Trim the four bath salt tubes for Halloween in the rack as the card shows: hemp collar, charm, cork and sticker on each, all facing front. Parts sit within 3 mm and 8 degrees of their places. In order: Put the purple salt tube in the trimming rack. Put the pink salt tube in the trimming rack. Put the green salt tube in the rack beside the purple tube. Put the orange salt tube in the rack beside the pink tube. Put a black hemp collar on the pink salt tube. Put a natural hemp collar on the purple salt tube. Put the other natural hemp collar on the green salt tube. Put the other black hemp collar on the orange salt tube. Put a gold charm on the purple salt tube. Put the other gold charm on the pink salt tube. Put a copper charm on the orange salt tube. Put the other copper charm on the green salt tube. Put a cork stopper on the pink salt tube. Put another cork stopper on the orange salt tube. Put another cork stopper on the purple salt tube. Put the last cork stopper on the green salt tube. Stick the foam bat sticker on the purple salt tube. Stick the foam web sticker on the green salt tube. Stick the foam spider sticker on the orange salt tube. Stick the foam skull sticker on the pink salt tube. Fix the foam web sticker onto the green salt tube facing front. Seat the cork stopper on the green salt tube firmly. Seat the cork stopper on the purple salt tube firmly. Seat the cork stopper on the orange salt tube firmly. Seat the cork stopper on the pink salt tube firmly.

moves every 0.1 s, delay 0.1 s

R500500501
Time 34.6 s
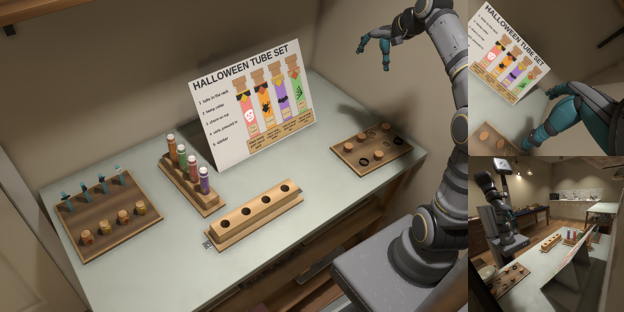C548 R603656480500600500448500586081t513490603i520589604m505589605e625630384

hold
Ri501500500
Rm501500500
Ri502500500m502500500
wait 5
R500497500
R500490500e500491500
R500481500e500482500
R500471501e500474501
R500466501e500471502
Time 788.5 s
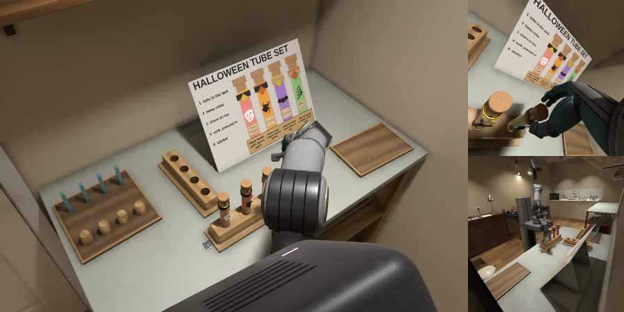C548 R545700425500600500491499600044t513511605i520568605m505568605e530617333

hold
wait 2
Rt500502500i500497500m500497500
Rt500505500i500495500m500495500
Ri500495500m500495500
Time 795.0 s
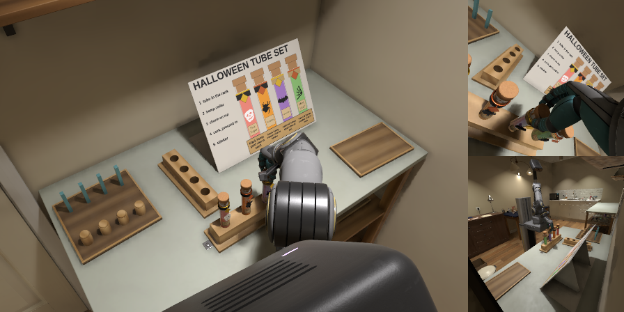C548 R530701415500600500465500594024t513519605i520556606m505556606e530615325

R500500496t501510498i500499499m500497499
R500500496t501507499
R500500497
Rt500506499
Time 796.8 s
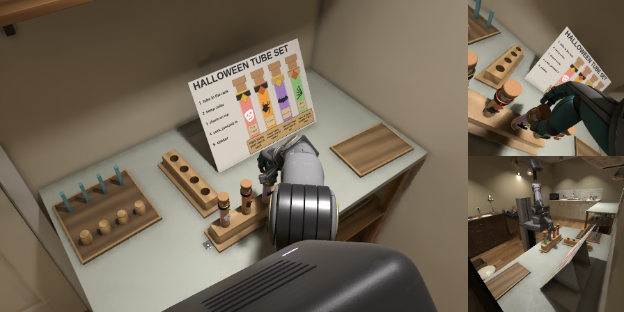C548 R530701413500600500465500594039t513513605i521565605m505565606e531614323

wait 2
R500500501
R501500501
R500494501
R499483501500499500500
R491477497500495500500
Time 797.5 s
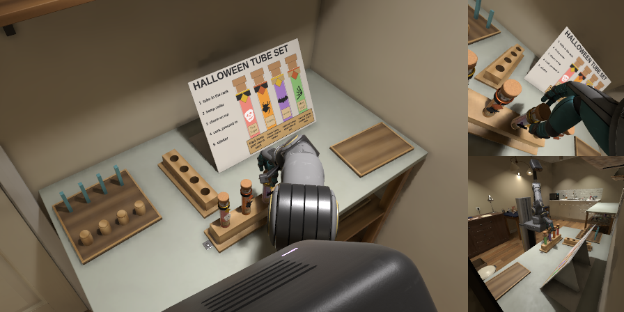C548 R530700414500600500465500594045t513511605i521567605m506568606e531614323

R480480489500489500500
R469489481499484500500
R462498476499481500500
R464504478499482500500
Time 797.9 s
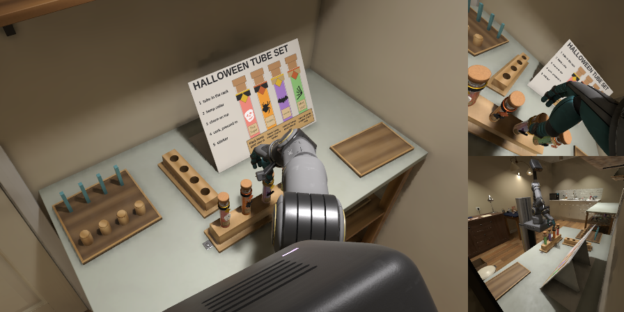C548 R525695410500600500456500590045t513511605i521567605m506568606e532613319

R474509483500486500500
R484513491500491500500
R492517496
R496517499
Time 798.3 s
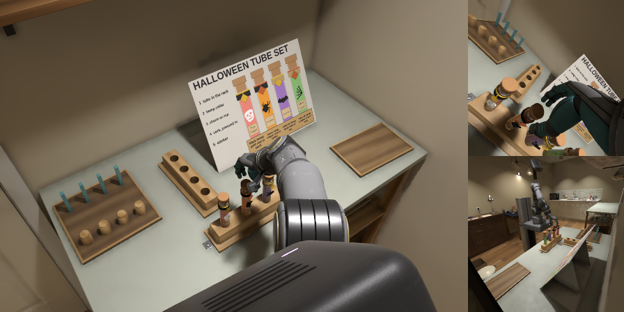C548 R517697405500600500443500582045t513511605i521567605m506568606e532613316

hold
hold
R500502501
hold
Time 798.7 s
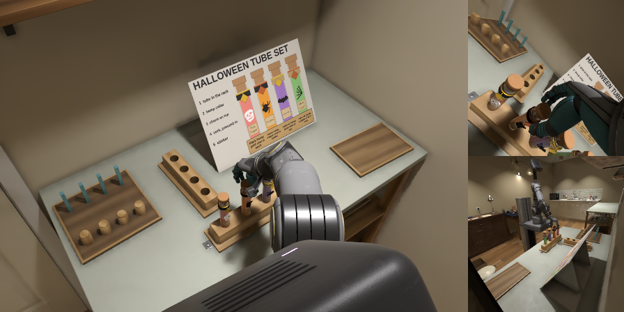C548 R516701405500600500442500582045t513511605i521567605m506568606e531613319

hold
Rt500504499i499497500m500496499
Rt500506499i499495500m500494499
Rt500506500
Rt500505500i500495500m500495500
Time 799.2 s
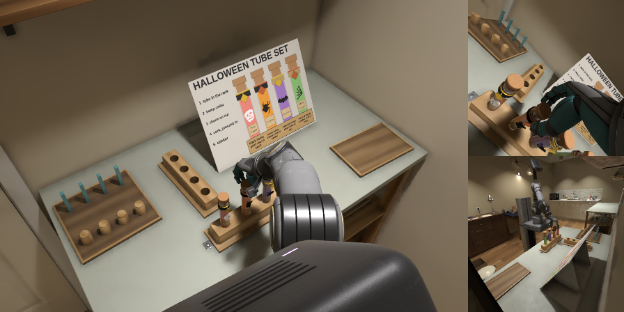C548 R516701405500600500442500582039t513513604i520565605m505565605e531613319

Ri500495500m500495500
Rt500504500i500495500
Rt500504500i500495500m500495500
Rt500504500i500495500m500496500
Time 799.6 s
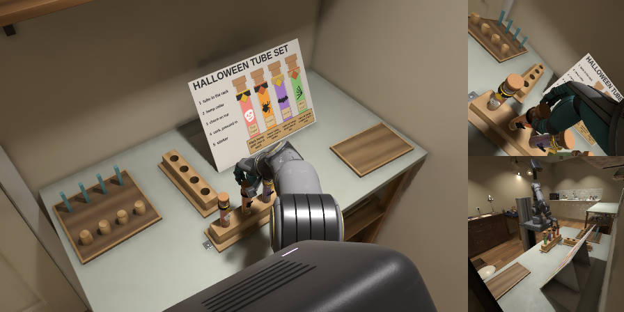C548 R516701405500600500442500582028t513518604i520559605m505559605e531613319

Rt500501500i500495500m500496500
Rt500501500i500499500m500499500
Rt500506498i500498499m500499499
Rt500509498m500499499
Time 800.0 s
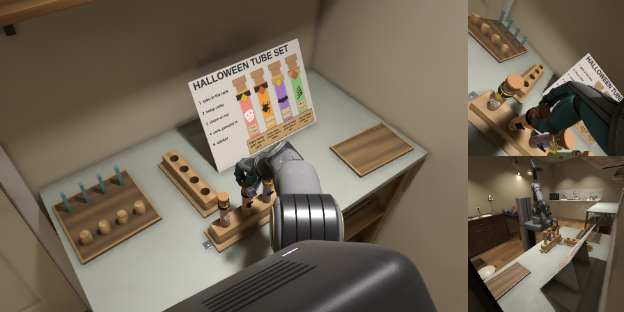C548 R516701405500600500442500582025t513519605i520556606m505556605e531613319

Ri500497499m500497499
R500500499i499496499
R501500498m500496499
R501500497t501507499
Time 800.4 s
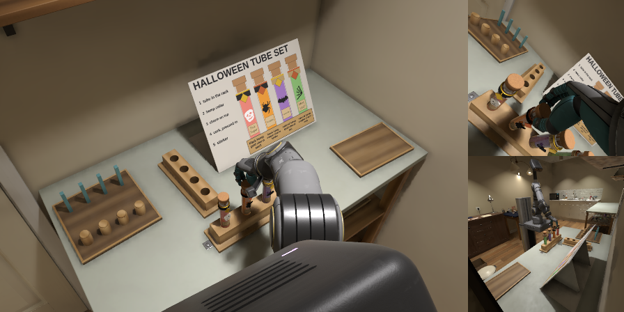C548 R516701405500600500442500582023t513521604i520557605m506557605e531613319

R501500497
hold
hold
hold
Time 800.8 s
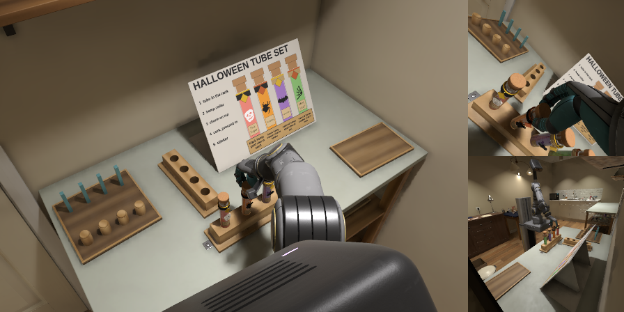C548 R516701404500600500442500582023t513521604i520556605m506556605e531613318

hold
Rt500503500i500498500m500498500
Rt500499500i500499500m500499500
Ri500501500m500501500
Rt500499500i500502500m500502500
Rt500498500i500503500m500503500
Rt500497500i500503500m500503500
Rt500492500i500509500m500509500
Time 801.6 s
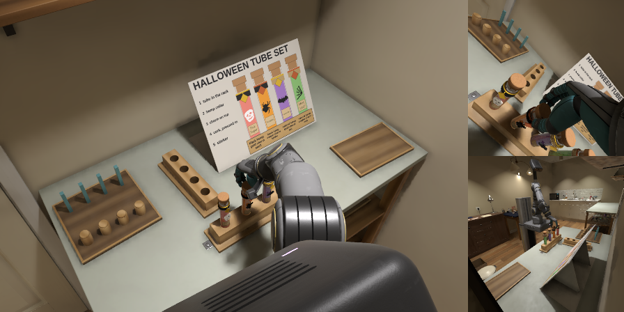C548 R516701404500600500442500582026t513519605i520558605m506558605e532613318

hold
hold
Rm500503500
hold
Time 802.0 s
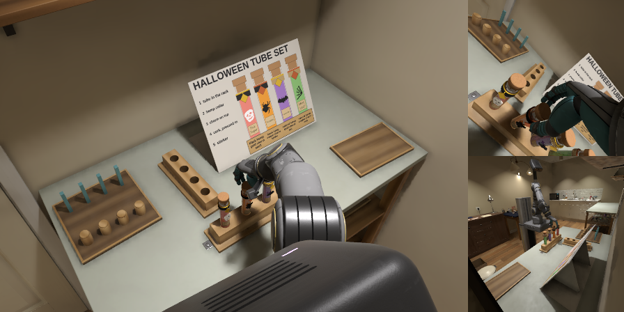C548 R516701404500600500442500582042t513512605i520566605m506566605e532613318

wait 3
R500494500
R499483500500499500500
R491477496500495500500
R477479487500489500500
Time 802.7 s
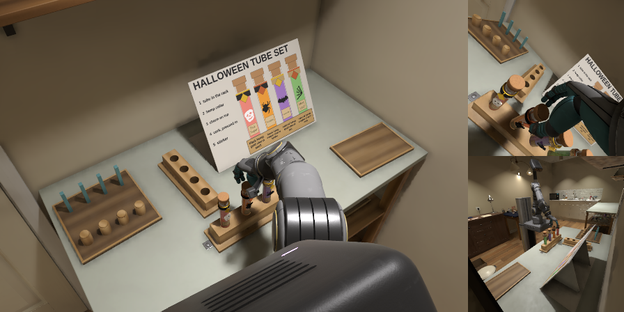C548 R516700404500600500442500582044t513511605i520567605m506568605e532613317

R464487479500484500500
R457494475500481500500
R461501478500482500500
R473508483499486500500
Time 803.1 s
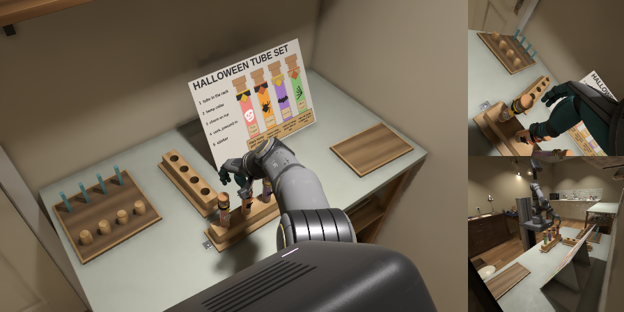C548 R506695398500600500430500572044t513511605i520567605m506568605e533612312

R484514490499491500500
R494518495
R498516499
R500511500
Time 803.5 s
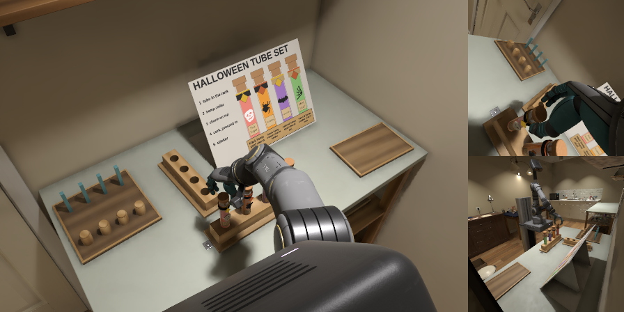C548 R501699394500600500423500564044t513511605i520567605m506568605e533612313

hold
hold
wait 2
Rt500506500i500495500m500495500
hold
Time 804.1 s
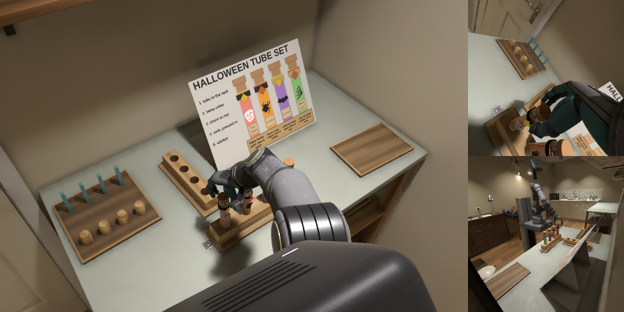C548 R501701394500600500423500564044t513511605i520567605m506568605e532612314

Ri500495500m500495500
Rt500505500i500494500m500495500
Rt500505500i500495500m500495500
Ri500494500m500495500
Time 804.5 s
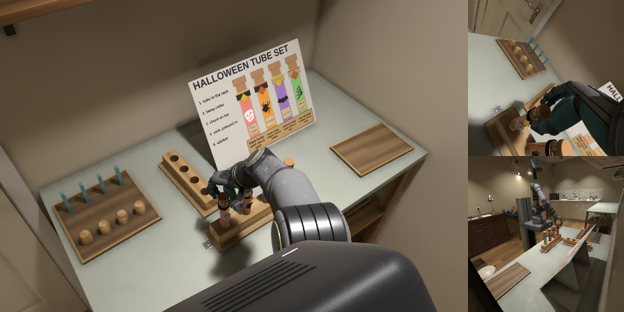C548 R501701394500600500423500564034t513516605i520562605m506563605e532612314

Rt500505500i500494500m500495500
Rt500505500i500494500m500495500
Rt500501500i500498500m500499500
R501500500t500506499i500498499m500498499
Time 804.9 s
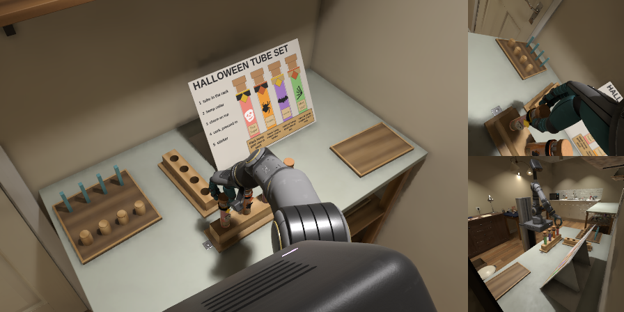C548 R501700394500600500423500564024t513520605i520555606m506557606e532612314

R502500499t500509497i499497498m500497498
R502500498t500509498i499497499
R502500498t500509498i499495499m499495499
R501500498
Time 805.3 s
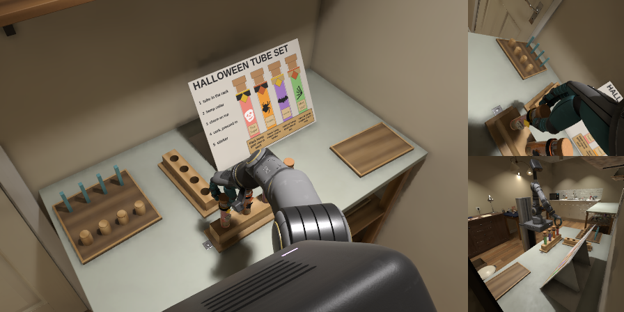C548 R501701394500600500423500564023t513521605i520556605m506557605e532612314

hold
Rt501508499m500496499
Rt501507499i500497500
hold
Ri500497499
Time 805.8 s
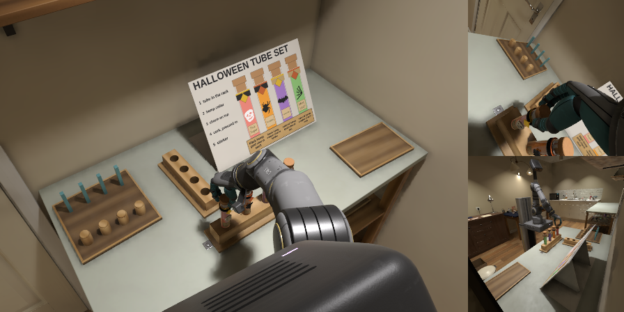C548 R502701393500600500423500564023t513520605i520555606m505557606e532612313

Rt500504499i500498499m500498499
Rt499500500i499500500m499500500
R500500501t500499500i500501500m500501500
Rt500498500i500502500m500502500
Rt500498500i500503500m500503500
Rt500497500i500503500m500503500
R500500501t500493500i500509500m500508500
Rt500491500i500512500m500510500
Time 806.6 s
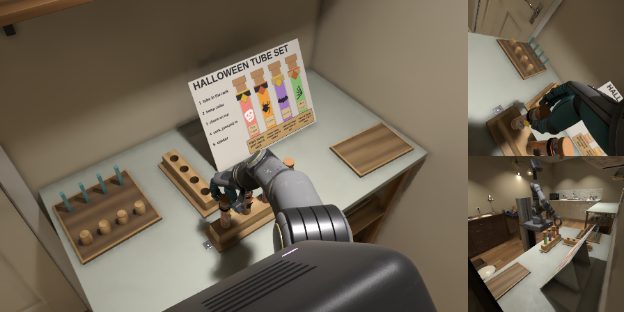C548 R502701393500600500423500564028t513518605i520557606m505559606e532612313

hold
hold
hold
hold
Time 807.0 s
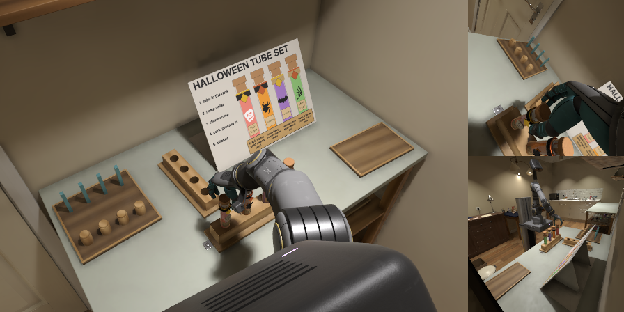C548 R502701393500600500423500564048t512509605i520570606m505570606e532612313

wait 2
R500494499
R501483497
R508477488
R521480473
R529486462500500500500
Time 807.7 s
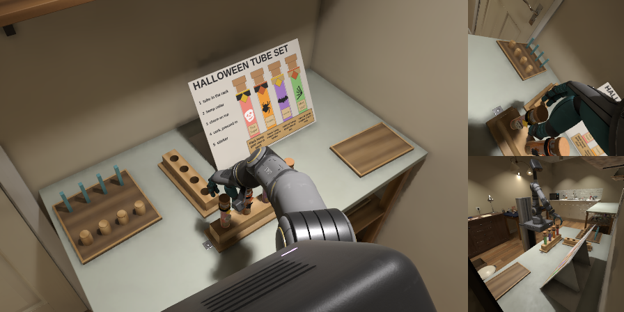C548 R502698393500600500423500564049t512508605i520570606m505570606e534612311

R531490460
R524493467
R515496480
hold
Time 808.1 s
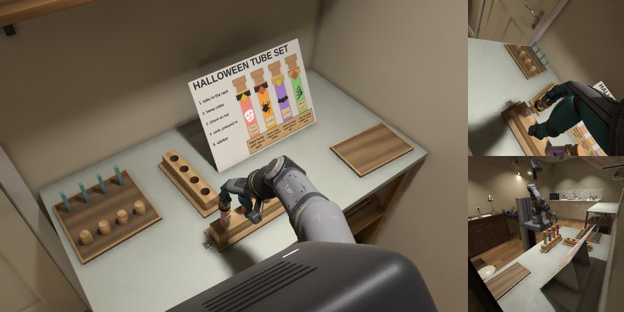C548 R510693382500600501423499564049t512508605i520570606m505570606e540613296

hold
hold
hold
R499491494
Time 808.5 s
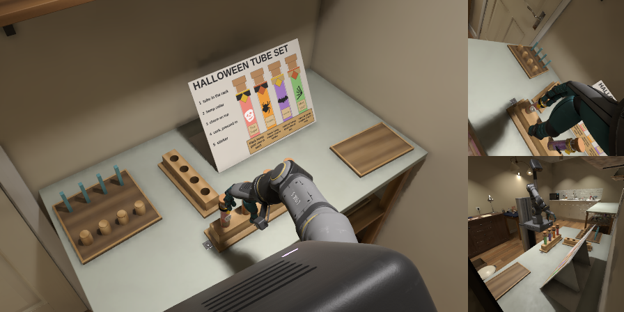C548 R512693379500600500423500564049t512508605i520570606m505570606e541614293

R497482488
R496472480
R495468476e495512462
R495469476e489513463
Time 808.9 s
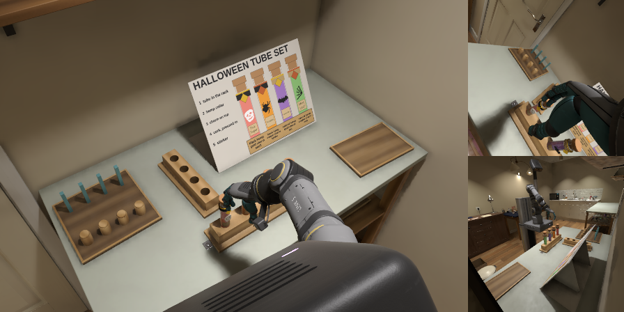C548 R512689376500600500423500564049t512508605i520570606m505570606e541615289

R495473479e484512468
R496481486
hold
hold
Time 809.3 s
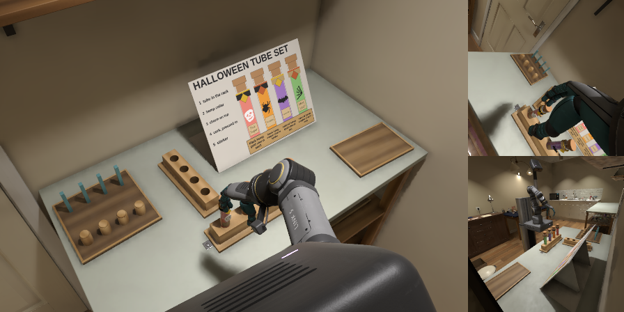C548 R510680369500600500423500564049t512508605i520570606m505570606e538619278

hold
R500500501
hold
hold
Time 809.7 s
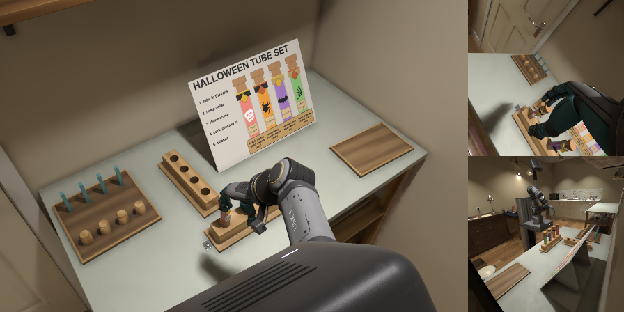C548 R510679368500600500423500564049t512508605i520570606m505570606e537620277

hold
hold
hold
hold
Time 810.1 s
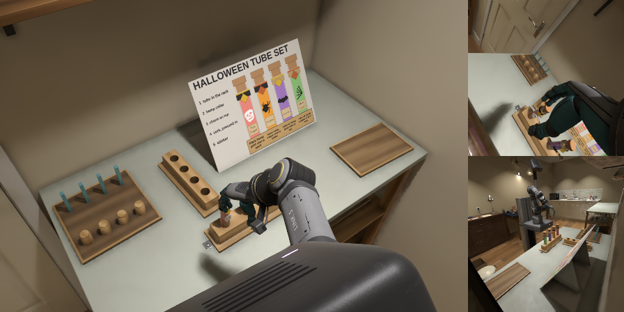C548 R510679368500600500423500564049t512508605i520570606m505570606e537620277

done
